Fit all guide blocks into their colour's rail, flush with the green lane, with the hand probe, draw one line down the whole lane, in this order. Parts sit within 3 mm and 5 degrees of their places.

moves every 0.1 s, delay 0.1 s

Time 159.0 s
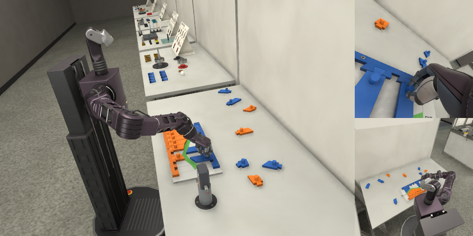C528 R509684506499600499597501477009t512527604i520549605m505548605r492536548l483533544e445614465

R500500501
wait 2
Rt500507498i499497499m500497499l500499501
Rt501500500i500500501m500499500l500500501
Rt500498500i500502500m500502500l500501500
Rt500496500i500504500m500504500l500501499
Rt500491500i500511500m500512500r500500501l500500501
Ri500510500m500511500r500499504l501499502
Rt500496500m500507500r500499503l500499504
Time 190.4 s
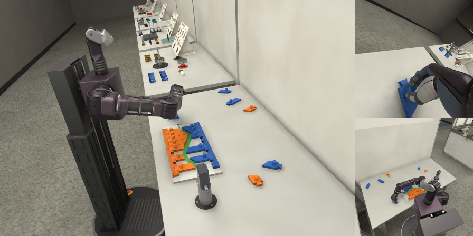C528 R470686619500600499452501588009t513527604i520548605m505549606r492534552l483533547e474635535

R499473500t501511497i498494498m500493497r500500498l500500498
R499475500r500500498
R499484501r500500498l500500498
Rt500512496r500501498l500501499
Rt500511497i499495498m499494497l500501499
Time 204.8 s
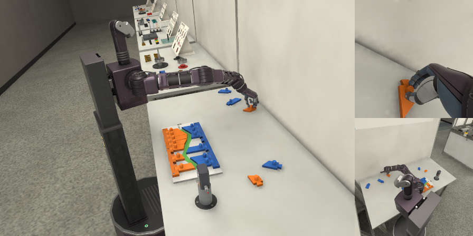C528 R588686614500600500598500480015t513525605i520553606m505553606r492534555l482533550e520618573

Rt500502499i500498499m500494499
Rt501506498i499497498m500497498
Rt501512496i499495498m500496497r500500498l500500498
Rt501517495i499493498m500495497
Rt501515495r500500497l500500498
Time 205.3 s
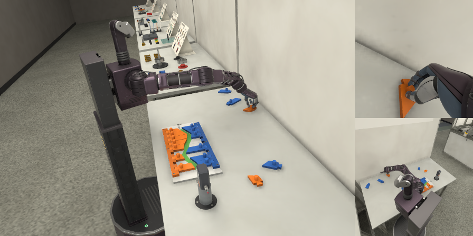C528 R587687614500600500598500480009t513528605i520550605m505549605r492534554l482533549e520618573

Rm500494497l500500498
Ri498492497r500500498
Rr500500498l501500498
R499492500
R499483500r500500498l500500498
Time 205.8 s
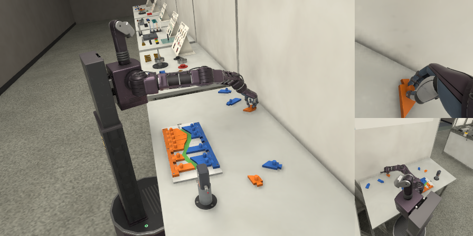C528 R587687614500600500598500480009t513528605i520549605m506549605r492534551l483533546e520618573

R499474501
R499470501t502514495r500500498l500500498e500480497
R498473500
R498479500
R498488500r499501499l500501500
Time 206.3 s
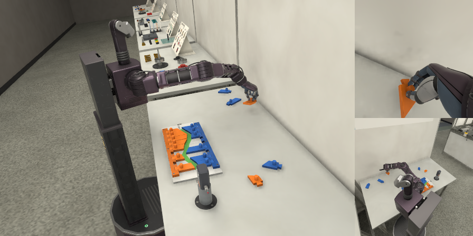C528 R588676615501600500598499480009t513528604i520549605m506549605r492534548l482533544e520611570

hold
hold
R499499501
hold
Ri499494498r500501499l501499501
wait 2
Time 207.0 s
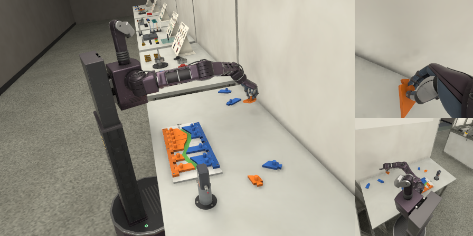C528 R587673614500600500598500480009t513528604i520550605m506549605r491535548l482534544e520609570

Rl501499501
hold
Rl501499501
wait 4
B499498501
B496494502
B491487504
B485479507
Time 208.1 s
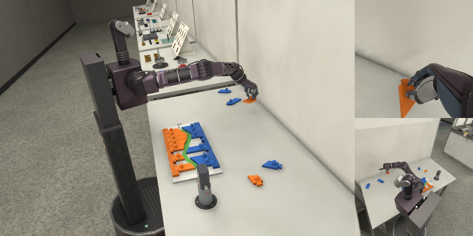C528 R587673615500600500598500481009t513528604i520550605m506549605r491535547l483532545e520609569

B480472510
B477466512
B473459514
B469454516
B465449518
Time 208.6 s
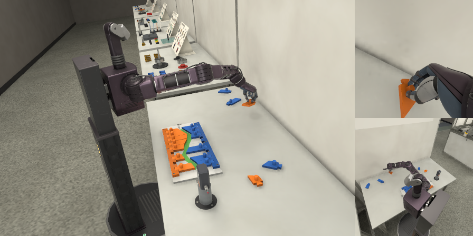C528 R583673603500600500599500484009t513528604i520550605m506549605r491535547l483532545e518609555

B463446519
B461442520
B459439521
B459438521
B458438521
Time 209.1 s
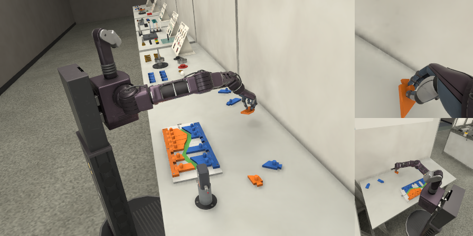C528 R577673580500600500600500491009t513528604i520550605m506549605r491535547l483532545e515609529

B459439521
R499500502500500500500 B459439521
B462443520
B463446519
B466450518
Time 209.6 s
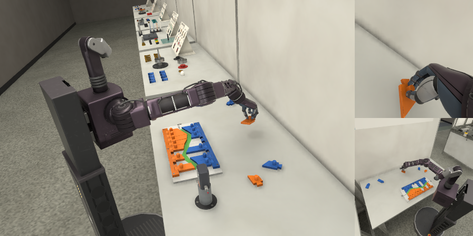C528 R571673555500600500600500498009t513528604i520550605m506549605r491535547l483532545e514609500

B469454516
B473460513
R499499502 B477466512
B481473510
B486479507
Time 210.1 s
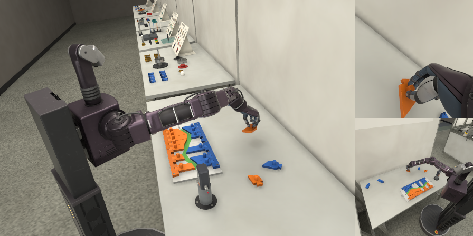C528 R569673537500600500600500504009t513528604i520550605m506549605r491535547l483532545e514609479

B491487504
B496494502
hold
hold
hold
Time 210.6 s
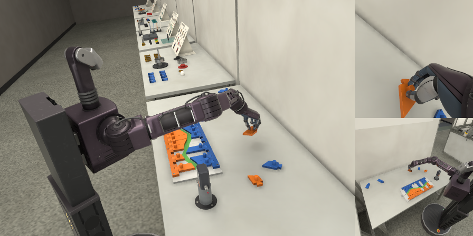C528 R568673533500600500600500505009t513528604i520550605m506549605r491535547l483532545e514609473

hold
hold
hold
hold
R492499498500495500500
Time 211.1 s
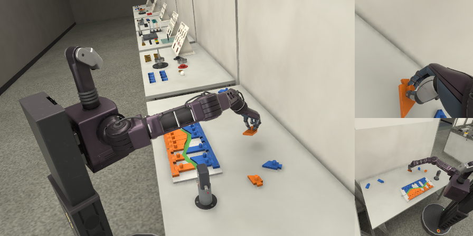C528 R568673533500600500600500505009t513528604i520550605m506549605r491535547l483532545e514609473

R485499495500489500500
R479499493500484500500
R476499492500481500500
R475499492500480500500
R474499492500480500500
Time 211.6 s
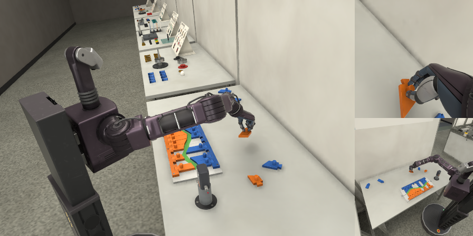C528 R561673530500600500597500525009t513528604i520550605m506549605r491535547l483532545e517606463

R474499492500480501500e502493475
R474500492500480501500
R475499492500480501500
R475499492500480501500
R475499492500480500500
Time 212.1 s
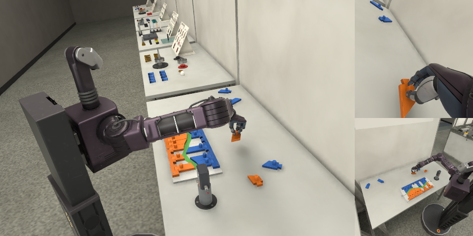C528 R548673525500600500580500560009t513528604i520550605m506549605r491535547l483532545e518604450

R474500493500480500500
R474500493500480501500
R474499492500480501500
R475499492500480500500e498503481
R475499492500480500500
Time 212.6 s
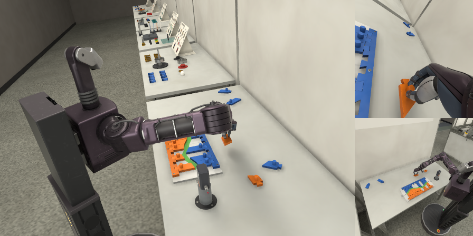C528 R536673522500600500557500582009t513528604i520550605m506549605r491535547l483532545e518603440

R474500493500480501500
R474499492500480501500
R475499492500480500500
R475499493500480500500
R475500493499480500500e499508489
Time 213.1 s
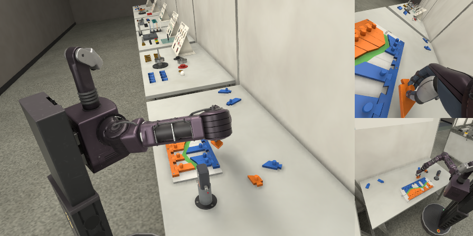C528 R523673517500600500522500598009t513528604i520550605m506549605r491535547l483532545e517604433

R474500493499480501500e499509491
R475500492500480501500e498503490
R474500492500480500500e498502493
R474499492500480500500e499503495
R474499493500479500500
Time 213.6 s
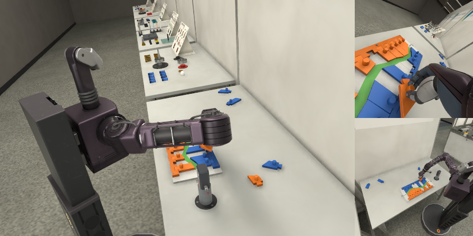C528 R512673513499600500491500600009t513529604i520550605m506549605r491535547l483532545e516606428

R475500493500480500500
R475501492499480500500
R475500492499480501500
R475499493500480501500
R475500493500480500500
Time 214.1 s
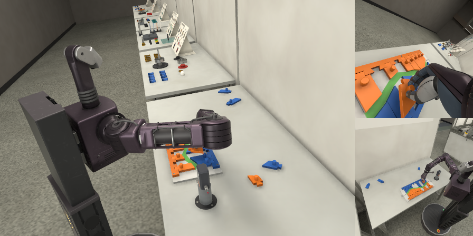C528 R498673508499600499453500588009t513529604i520550605m506549605r491535547l483532545e516608427

R475500493500480500500
R474500492499480500500
R475500492499480500500
R475501493500480500500e502500508
R477504494500482501500e502501511
